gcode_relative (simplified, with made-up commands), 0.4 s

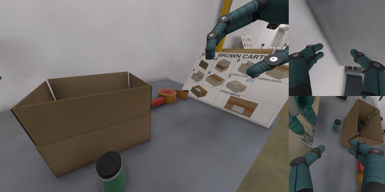R 389 -155 1056, -15 66 -74, 76 56 34, 58, tips 0 -38 145, 12 37 147, -12 37 146. L 542 594 943, 19 35 -92, -95 -16 -25, 66, tips 0 42 146, 12 -41 147, -12 -41 146. Base. Head 0 26. Camera 200 1 1073, 90 0 -44, 0 -100 0

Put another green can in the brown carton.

T1 G91 G1 X0.0 Y0.0 Z0.0 A0.0 B0.0 C0.0 S58.2
T2 G91 G1 X0.0 Y0.0 Z0.0 A0.0 B0.0 C0.0 S66.2
M100 (base) -1.9 22.8 -9.4
